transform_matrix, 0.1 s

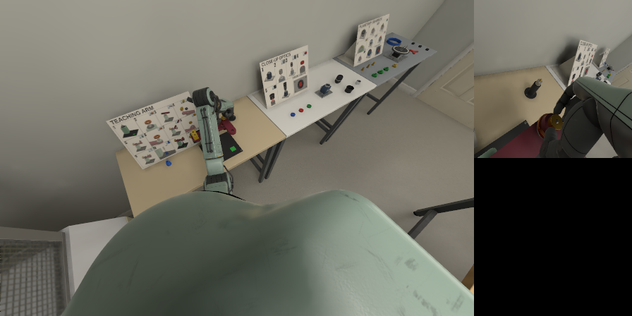R 637 -317 188, 0 0 -100, 40 -92 0, 16, tips 22 31 129, 23 81 131, 8 52 89, -13 48 80. Base. Head -34 60. Camera 86 -37 830, 41 -28 -87, -56 -83 0
matrix: 0.917 0.399 -0.002 0.637 0.399 -0.917 -0.002 -0.317 -0.003 0.001 -1.000 0.188; gripper: 0.016; thumb: 0.022 0.031 0.129; index: 0.023 0.081 0.131; middle: 0.008 0.052 0.089; ring: -0.013 0.048 0.080
base: 0.000 0.000 0.000
head: -0.595 1.049

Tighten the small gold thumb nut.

matrix: 0.789 0.614 -0.002 0.635 0.614 -0.789 -0.002 -0.318 -0.003 0.001 -1.000 0.188; index: 0.023 0.082 0.131; middle: 0.008 0.052 0.090
head: -0.592 1.049
